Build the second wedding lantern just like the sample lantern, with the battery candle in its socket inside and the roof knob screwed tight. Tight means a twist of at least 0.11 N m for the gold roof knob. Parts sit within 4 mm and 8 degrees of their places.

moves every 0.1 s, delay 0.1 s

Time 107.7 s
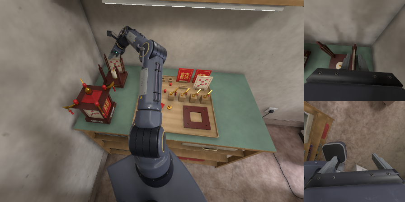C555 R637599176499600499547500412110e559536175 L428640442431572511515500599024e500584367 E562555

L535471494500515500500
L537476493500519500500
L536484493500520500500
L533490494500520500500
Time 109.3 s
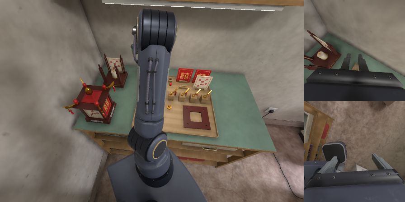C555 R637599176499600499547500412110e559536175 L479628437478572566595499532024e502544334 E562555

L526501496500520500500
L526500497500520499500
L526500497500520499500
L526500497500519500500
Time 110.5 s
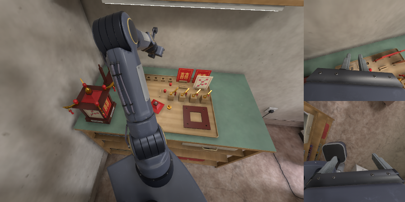C555 R637599176499600500547500412110e559536175 L511630435534572560587500450024e477546334 E562555

L524504499500520500500
L525504498500520500500
L525505498500521500500
L524505498500520500500
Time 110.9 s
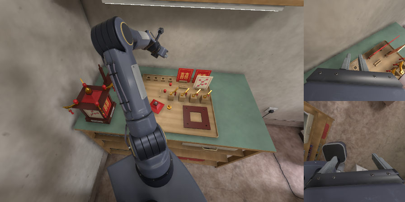C555 R637599176499600500547500412110e559536175 L523633434552572545566500425024e472553342 E562555

L524505498500520500500
L525505498500520500500
L526505498500520500500
L527505498500520499500
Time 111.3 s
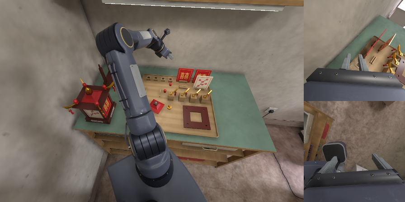C555 R637599176499600500547500412110e559536175 L533635434562573529542500409024e471561349 E562555

L528505498500520499500
L527507498500520500500
L527508499500519500500
L527508499500519500500
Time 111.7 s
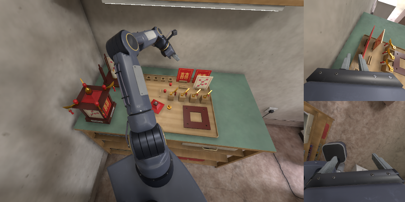C555 R637599176499600500547500412110e559536175 L544638434568572512518499402024e474569356 E562555

L524507499500517500500
L520506499500515500500
L515504499500511500500
L509502499500507499500
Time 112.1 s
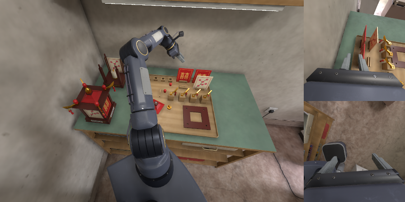C555 R637599176499600499547500412110e559536175 L554641434569572495493499400024e483582366 E562555

L504500498
hold
hold
hold
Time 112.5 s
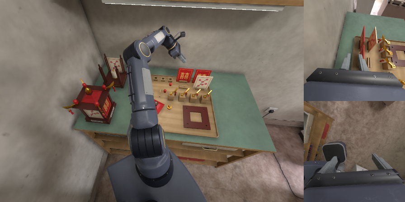C555 R637599176499600499547500412110e559536175 L555641434569572493491499400024e484584367 E562555

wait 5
L500501490
L502503481500501500500
L505506477
L508510478500502500500
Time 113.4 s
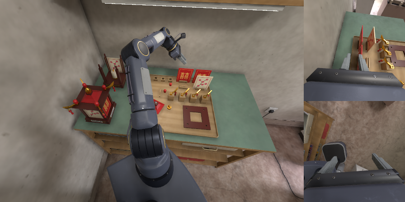C555 R637599176499600499547500412110e559536175 L556643429569572492490499400024e482580365 E562555

L512514483
L515517490
L517518495
L516517497
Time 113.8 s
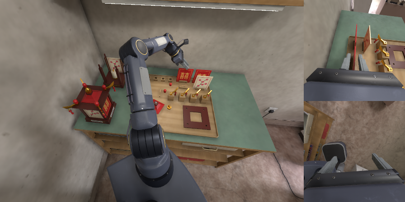C555 R637599176499600499547500412110e559536175 L560648424569572491489499401024e482580365 E562555

L513513497
L508508498
L504503498
L501500499
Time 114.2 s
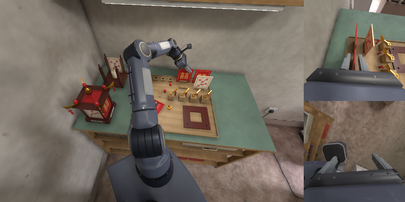C555 R637599176499600499547500412110e559536175 L566654423569572491489498401024e485583367 E562555

hold
L499499500501500500476
hold
L499498499500500500500
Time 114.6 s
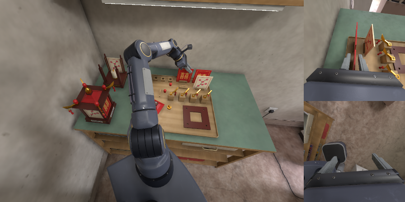C555 R637599176499600499547500412110e559536175 L566654423569572492489499401024e485583367 E562555

hold
hold
hold
hold
